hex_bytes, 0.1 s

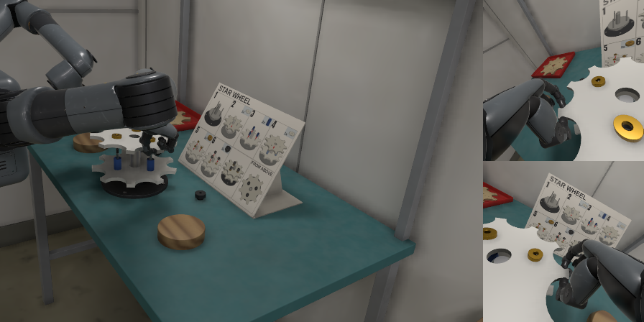R -181 537 1200, -6 98 19, 85 -4 52, 6, tips 17 30 106, 25 61 110, 6 45 63, -14 43 56. L -374 536 1328, 19 98 2, -15 5 -99, 6, tips 17 -30 106, 25 -61 110, 6 -45 63, -14 -43 57. Base. Camera 1539, 4 41 91, 100 -9 0

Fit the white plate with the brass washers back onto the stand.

7F87F5834800800800FFF8008008008008008008008008008008008007EF80583681F81E801FFF800800800800800800800800800800800800800800800
